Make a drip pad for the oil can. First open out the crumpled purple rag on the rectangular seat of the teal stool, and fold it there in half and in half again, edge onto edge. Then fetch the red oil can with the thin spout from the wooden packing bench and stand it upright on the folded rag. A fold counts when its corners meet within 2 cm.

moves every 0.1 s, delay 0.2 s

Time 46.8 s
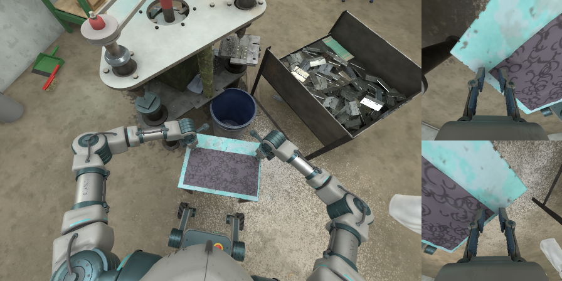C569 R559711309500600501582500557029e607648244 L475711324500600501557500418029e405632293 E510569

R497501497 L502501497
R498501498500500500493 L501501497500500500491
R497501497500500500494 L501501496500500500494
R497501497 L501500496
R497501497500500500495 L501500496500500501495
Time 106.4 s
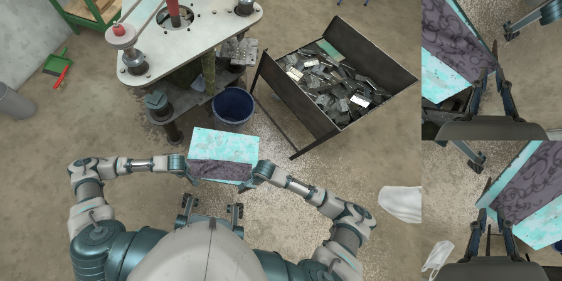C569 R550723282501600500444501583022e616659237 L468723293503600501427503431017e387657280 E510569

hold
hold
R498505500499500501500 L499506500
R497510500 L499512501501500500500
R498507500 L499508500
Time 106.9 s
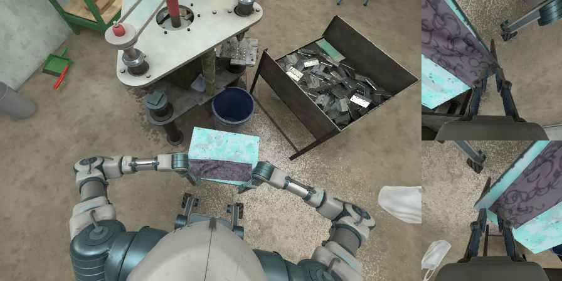C569 R550725282500600501442500581022e616660237 L468725293500600500428500431017e390659282 E510569

hold
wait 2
L500499500
hold
R500499499 L500499499
L500499499
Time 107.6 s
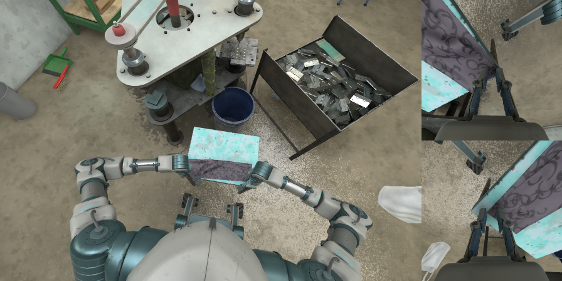C569 R549728283500600500442500581022e614661237 L468728293500600500428500431017e390660281 E510569

R500500499 L500500499
hold
R499500500
R499499500 L500499500
hold
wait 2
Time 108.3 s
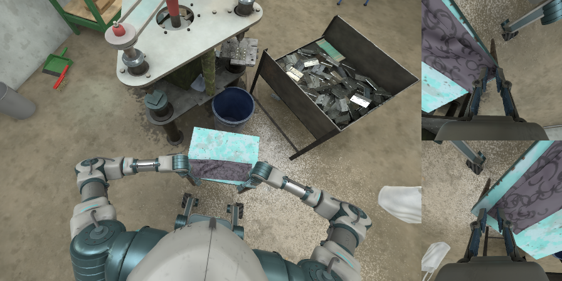C569 R549729283500600500442500581022e614661237 L468729293500600500428500431017e390660281 E510569

R500499499
L500499499
R500500499 L500500499
hold
hold
L500499500
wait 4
L500500499
R500500499
hold
hold
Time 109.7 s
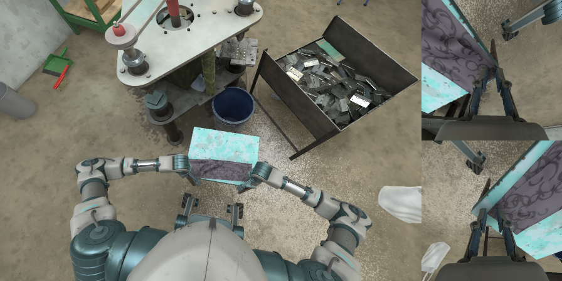C569 R549729283500600500442500581022e614661237 L468729293500600500428501431017e390661281 E510569

R500500500500500500497
R499500501500500500490 L500499500500500500494
R499500501
R498499502500500500494 L500499499500500500492
R498499503500501500494 L499499499500500501494
R498499503
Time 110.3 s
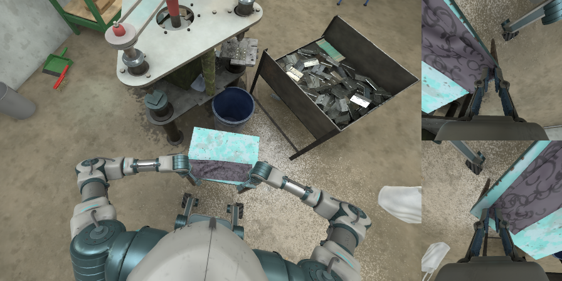C569 R549729283500600500442500581009e614662237 L468729294500600500428501431009e390661281 E510569

R498499502500500500500 L500498500500500500500
hold
hold
hold
R501494501 L500494500
R501489501 L500489501
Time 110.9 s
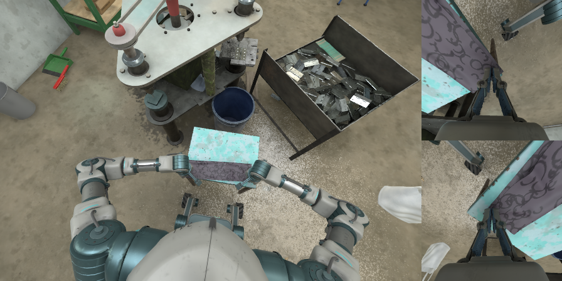C569 R548729284499600500442500582002e613662238 L468729293500600500428500431003e390661281 E510569

R501487502 L499487502
R501488502 L499489501
L500493501
R500497499 L500496500
hold
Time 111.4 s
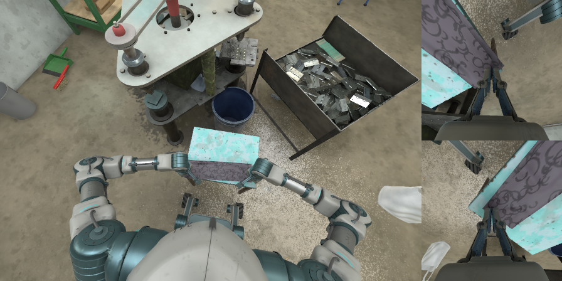C569 R549724285499600500442500582002e614660239 L468725294500600500428500431003e390659282 E510569

hold
R502486508 L502486510500502500500
R505473518 L503473521500504500500
R507467528500501500500 L505467531500505500500
R507468534 L506468536500506500500
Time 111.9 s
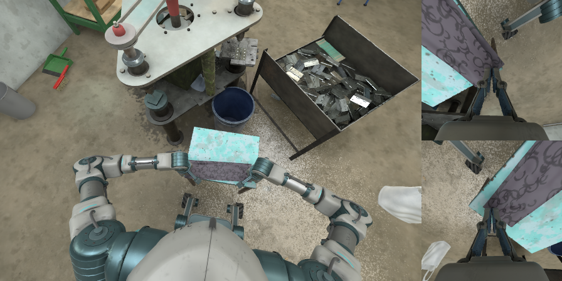C569 R549722286499600500442500582002e614659240 L468722296500600500427500432003e390658283 E510569

R506471535500501499500 L507472539500506500500
R506478532 L507478538500505500500
R505485528 L507485535500504500500
R505490524 L507490533500504500500
R505493520501501500500 L506493529500503501500
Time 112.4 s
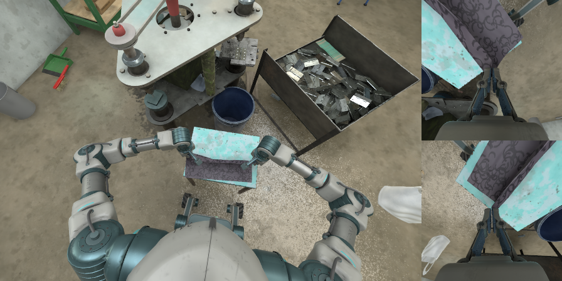C569 R553707303500600499443501582002e613653250 L472707315500600500420500440003e395650292 E510569

R504494517 L505494525501502500500
R502496509 L502496515501502500500
hold
R500498499
hold
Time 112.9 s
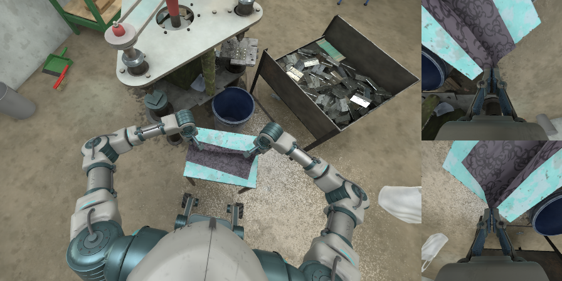C569 R555704313500600499444500583002e610651254 L475704329500600499417500444003e401648297 E510569

hold
hold
R497499490500501500500 L497499494501501500500
R493500480500503500500 L495501488501502500500
R491500474500503500500 L493502485500503500500
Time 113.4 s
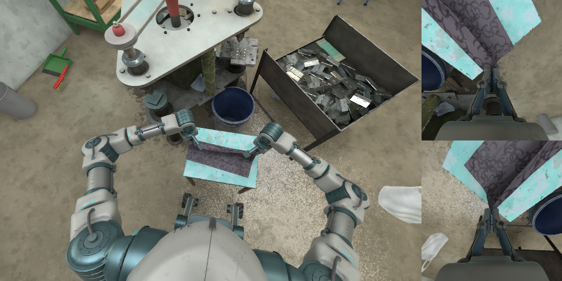C569 R555704313500600500444500583002e610651254 L474704329500600500417500444003e401648297 E510569

R490500474500503500500 L493501485500504500500
R491501476500504500500 L493501486500504500500
R492501479500503500500 L495501488500503500500
R496499488 L497500493
R499499496 L499499497
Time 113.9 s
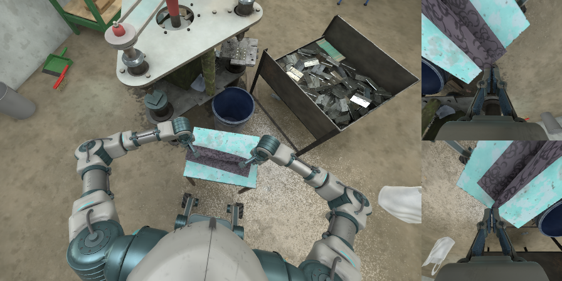C569 R550705300500600500450500586002e612654250 L471706322500600501414500450003e396648294 E510569

hold
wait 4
L500498500
hold
hold
hold
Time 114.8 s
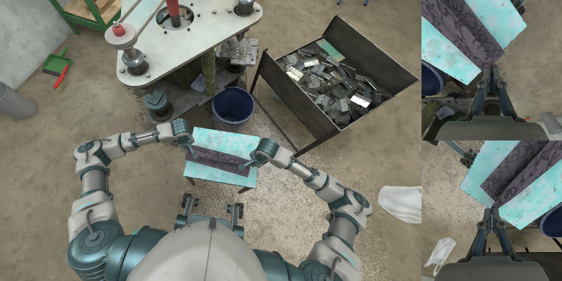C569 R550705299500600500450500587002e613654249 L470706321500600501413500450003e395648293 E510569

R495503493500501500500 L497506498500501500500
R490509487500502500500 L494514497499502500500
R490513485500502500500 L494517495
R493514487 L495516494500501500500
R495516488 L497514492
R497515489 L498511493
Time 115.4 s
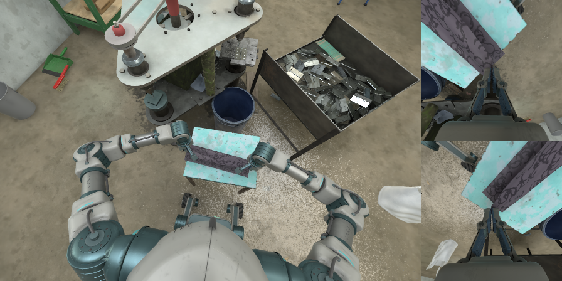C569 R547709295500600500452500588002e612657247 L469711320500600499413500451003e394650292 E510569

R498508493 L499507495
L499501498
R500499499
hold
hold
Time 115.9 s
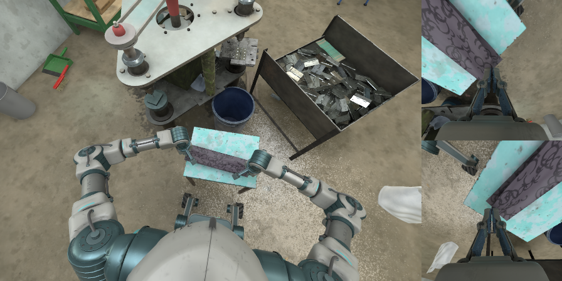C569 R545715291500600500452500588002e611660245 L468717318500600500412500452003e394652290 E510569

hold
R499502497 L497501492
R498506495 L494505486501500499500
R498512494 L494511486
R498516494 L497516490500500500500
R499519494 L498519494
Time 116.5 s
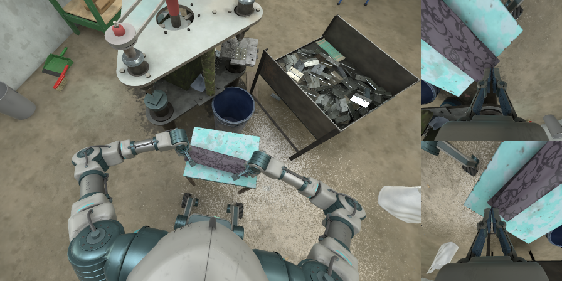C569 R545717290500600500452500588002e611660244 L466718315500600500412500452003e391652288 E510569

R500518495500499500500 L499517496
R500510497 L500509498
L500502498
hold
hold
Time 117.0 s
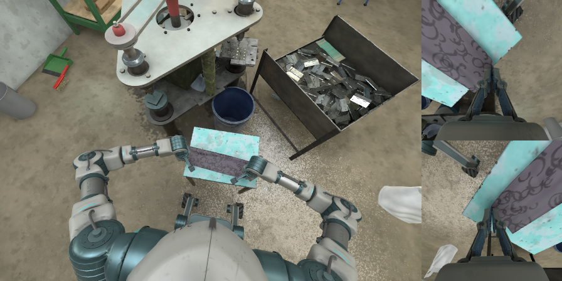C569 R544726288500600500451500587002e610664242 L465727312500600500412500452003e391656286 E510569

R506499499 L505499498e505499505
R511500499 L511499497
R514500499 L514499496
R514500499 L513500496
R510502499 L509502497
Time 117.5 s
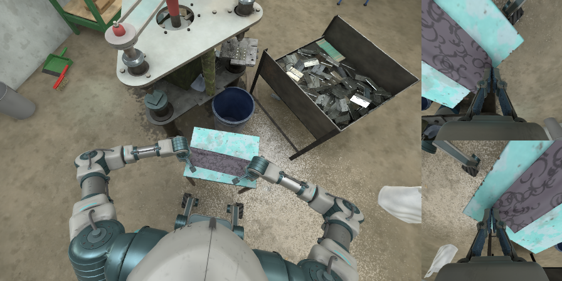C569 R546726287500600500452500587002e611663241 L467727311500600500412500452003e393656287 E510569

R506504499501500500518 L506503498500500500517
L502502499
R501500499
hold
L500499499
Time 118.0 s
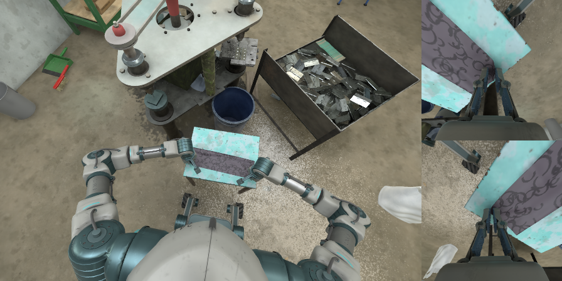C569 R551728287500600500451500587012e614661238 L472728310500600500412500452020e397658288 E510569

hold
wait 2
R499485500 L499485499
R500474500499502501504 L497473499500499500504
R501478501497508502500 L494475501500495500500
R501490501495514503504 L491484501500490501507
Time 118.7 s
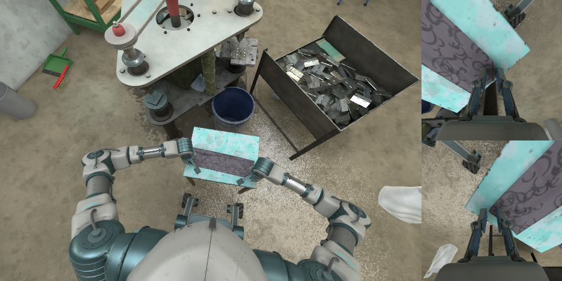C569 R551726287500600500452500587020e614661238 L471726310500600500412500452020e396657288 E510569

R501496502494517504500 L489489502500488501500
R501497501494517505504 L488490502500488500504
R501497501494517504500 L488491501500488500500
R501497502494518504503 L488491501500487500503
R501497503495518504500e501499500 L489491502500487500500
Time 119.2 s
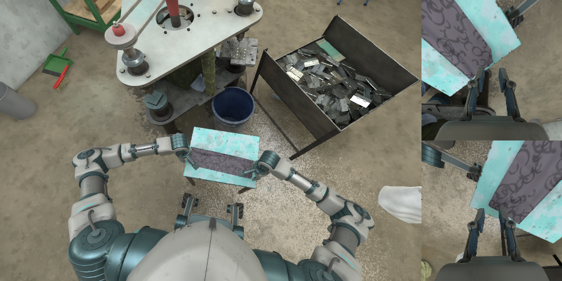C569 R552720288492599493474505596031e615660238 L467718311500600500422500438031e391654287 E510569

R501497502495517504504 L489491502500488500504
R501497502494517504500 L488490502500488500500
R501498501494518505503 L488490501500488500503
R501498502494518505500 L488490502500488500500
R501497502494517504504 L489491502500488500503
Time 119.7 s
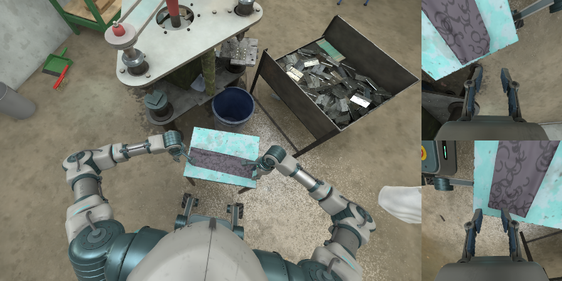C569 R552719289481597486505515599039e616660237 L460713312500600500439500421038e386651284 E510569

R501497502494517504500 L489491502500488500500
R501497501495517504503 L488490501500488500504
R502498502495517504500 L488490501500488501500
R502499502494517504504 L489491502500488500503
R501500502494517505500 L489492502500488500500
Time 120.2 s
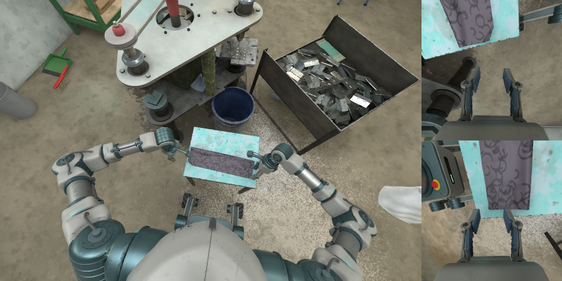C569 R553718291467593484535528589049e616660234 L454709313500600500458501409049e381648282 E510569

R501501503495518505505 L488492501500488500503
R501504502495518504500 L488491502500487500500
R501505502494517504504 L489491502500487500503
R501505502494517504500 L489492502500488500500
R501505502495517504505 L488492501500488500500
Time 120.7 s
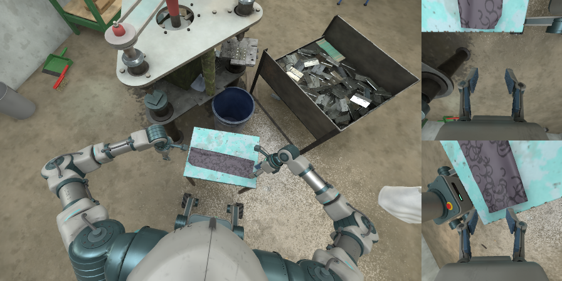C569 R554719292454588487559541570059e617662230 L448704315500600501481501402055e376645279 E510569

R502506502495517504500 L488492501500488500503
R501505503494518505504 L488492502500488500506
R501505502494518505500 L489492502500488500500
R502505502495517504505 L488492502500488501503
R502506502495517504500 L488491501500488501500
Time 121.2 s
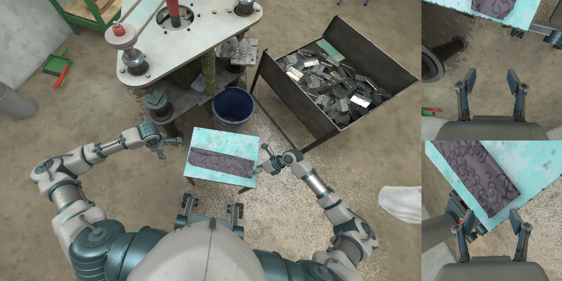C569 R554723294444582493573553542073e617664225 L442701316500600500504500400064e372642276 E510569

R501506502494517504504 L488492501500488500500
R502505503494518504500 L488492501500488500503
R502506503495518504505 L489492502500488500506
R502506502495517504500 L489492502500488500500
R501505502495517504500 L489492501500488500500
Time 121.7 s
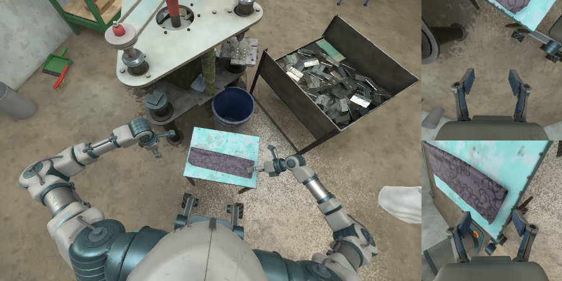C569 R555727296437577504577563510082e617666220 L435697317500600501526501404071e369638273 E510569

R501504502495515504500 L490493501500489500500
R501503502497511503500 L492494501500492500500
R501501501499506502500 L496496500500496500500
R501499499500502500503
hold
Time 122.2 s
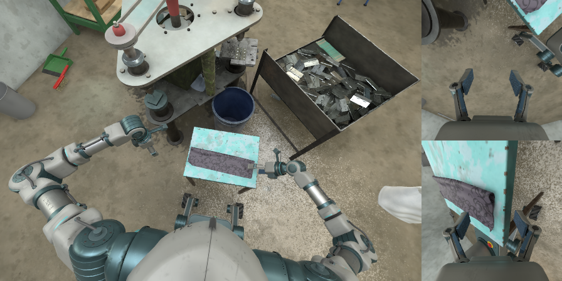C569 R556730297434573516571568483087e616668215 L430694319500600500545500411073e366635270 E510569

R500499499500500500500
hold
hold
R499510499500501500500
R498521498
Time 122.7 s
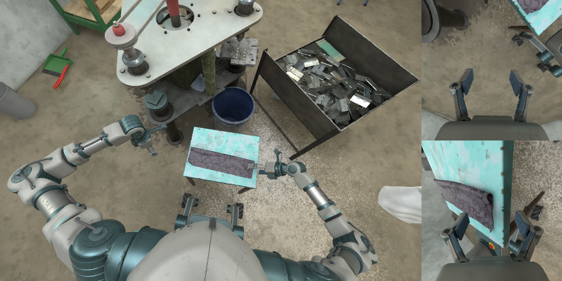C569 R556730297434573517571568481090e616668215 L430694319500600500546500411073e366635270 E510569

R498523498
R500518499
R500510499501501499500
hold
hold
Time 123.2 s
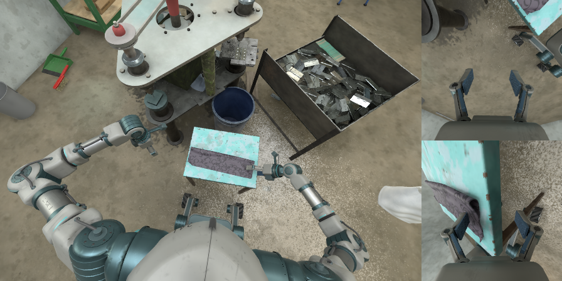C569 R556739297434573517570568481090e613671215 L430694319500600500546500411073e366635270 E510569

L500499500
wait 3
R500501499
hold
hold
R502501498
R508500497
R515500495
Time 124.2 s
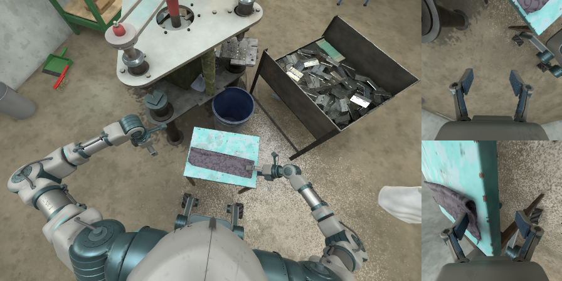C569 R556740297434573519570569481091e612672215 L430694319500600500546500411073e366635270 E510569

R519500494
R520500494
R520500494
R518500494
R512500496
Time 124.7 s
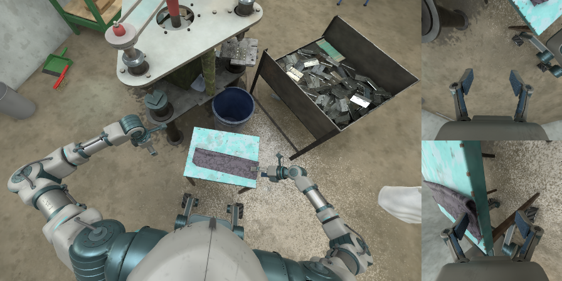C569 R563740295434573518570569481091e615670213 L430694319500600500546500411073e366635270 E510569

hold
hold
hold
R500494499501500504496
R500490499502500509488
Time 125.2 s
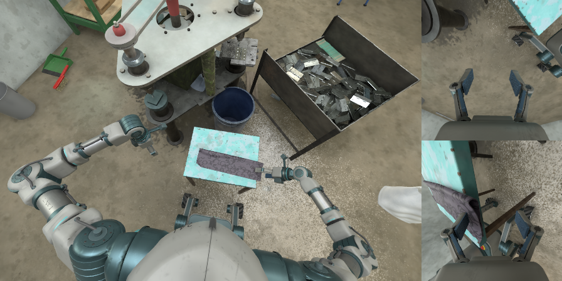C569 R568740294434573518570569481091e616668211 L430694319500600500546500411073e366635270 E510569

R498490500503500514500
R495492501504500516493
R494493501504500517500
R494493501505500517492
R494493501505501517500
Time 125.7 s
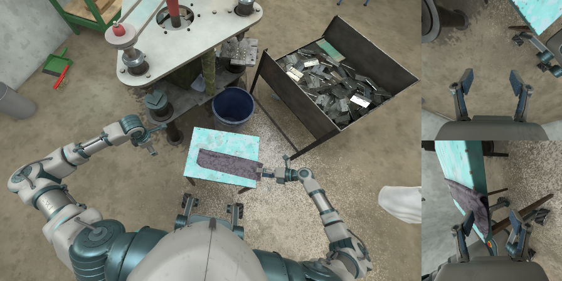C569 R566737294420556522554583485072e614671210 L430694319500600500546500411073e366635270 E510569

R495493501504501517487
R497492501503500513500
R499491500503500509470
R502490499
R504490498500500501460
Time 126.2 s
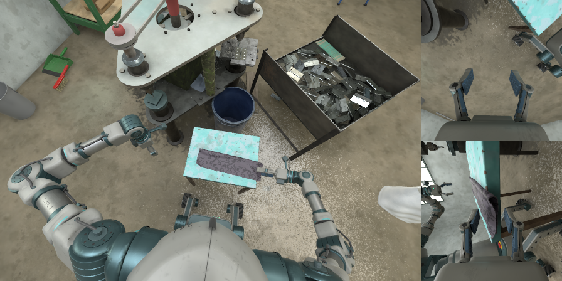C569 R564733295408530525529595492049e606678211 L430694319500600500546500411073e366635270 E510569

R506496498500500500473
R505501498499500499500
R501494499498500495500
R496484500497500490500
R494479501497500487500
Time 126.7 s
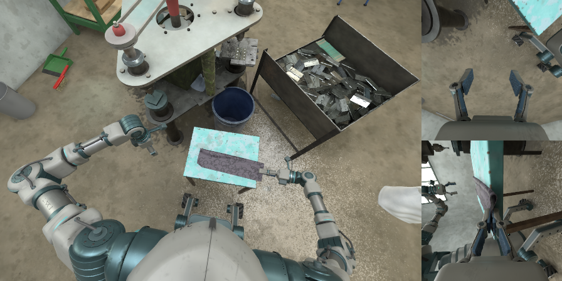C569 R566731294408529526528596491002e607677210 L430694319500600500546500411073e366635270 E510569

R494480501497500488500e519481498
R497486500
R499494499500500498500
hold
hold
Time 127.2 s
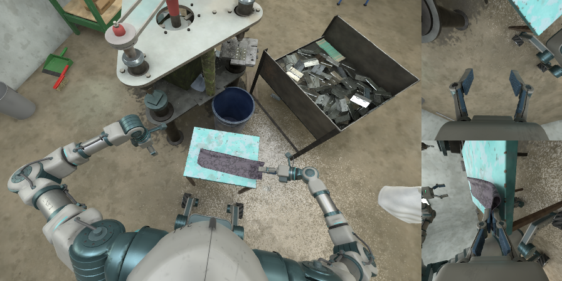C569 R564723295414546524544589487002e615669207 L430694319500600500546500411073e366635270 E510569

R494491501498499494500
R487482503497499488500
R484476504496500484500
R483475504496500483500
R483475504495499483500
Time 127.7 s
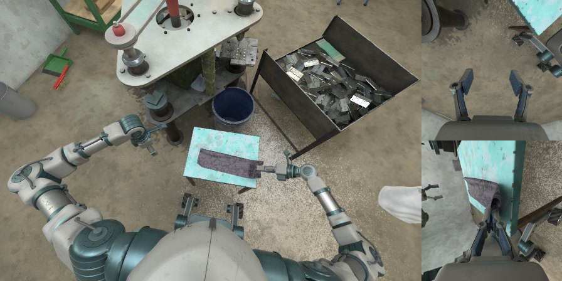C569 R560718296420556522554583485002e618666208 L430694319500600500546500411073e366635270 E510569

R482475504495499483500
R481475505495499483500
R479476505495500483500
R477477506495500483500
R476478506496500483500
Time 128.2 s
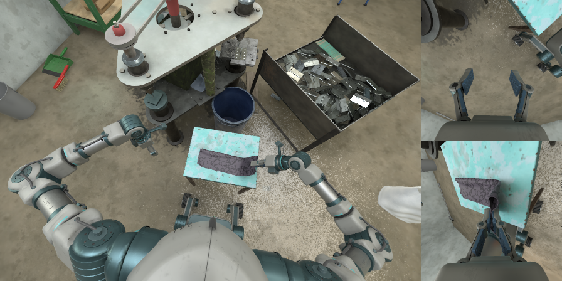C569 R550706299442580515578559479002e622659219 L430694319500600500546500411073e366635270 E510569

R475480506496499483500
R473481507495499482500
R472483507495500482500
R472485507496500482500
R470489508496500483500e459490551
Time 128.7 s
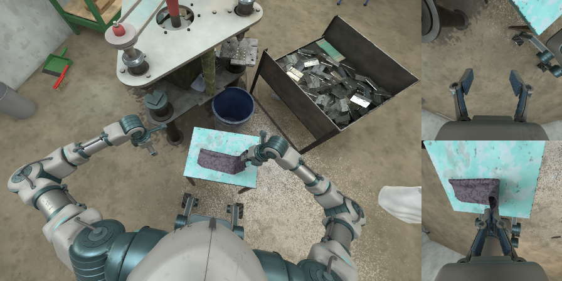C569 R537695303471595507592530475002e612661243 L430694319500600500546500411073e366635270 E510569

R467493509496500483500e458480552
R466500509496500483500e457475548
R467507509496500484500e455474542
R468514508497500487500e455477534
R469520509498500489500e455482526
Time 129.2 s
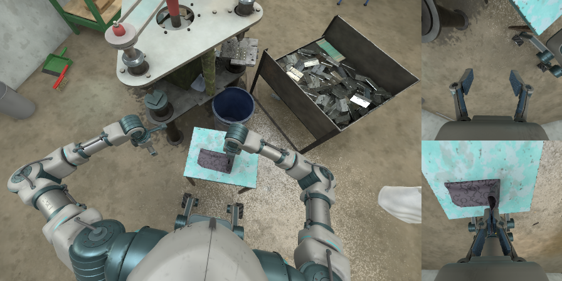C569 R519693308503600499596497474002e590654270 L430694318500600500546500411073e366635270 E510569

R470523508498500490500e452492518
R471523508498500491500e450500510
R475520506499499492500
R480516504500499494500
R489509501500500497500
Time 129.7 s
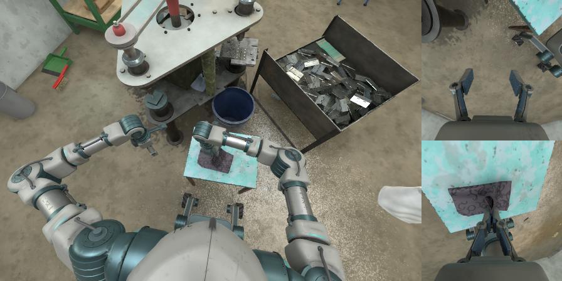C569 R503705313525597492593474474002e565646283 L430694318500600500546500411073e367635270 E510569

R497502500
hold
hold
hold
hold
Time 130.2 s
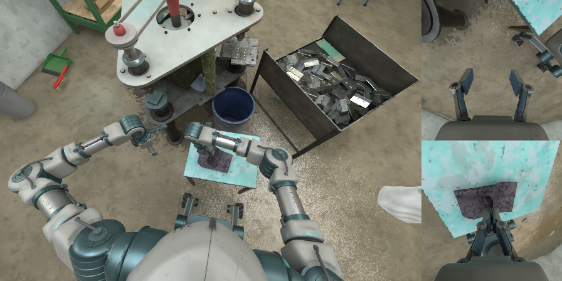C569 R498709314529595492592470475002e555647284 L430694318500600500546500411073e367635270 E510569

R501499499
R501500499
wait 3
R493497497500500499500
R486498495499500497500
R485503495499500496500
